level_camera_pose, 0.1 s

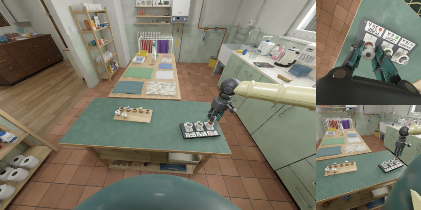R 364 523 450, 0 100 0, -98 0 -20, 32. Camera 644, 0 68 73, 100 0 0
R591631363500600500402500480032

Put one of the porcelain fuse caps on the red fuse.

R591632363500600500402500480029
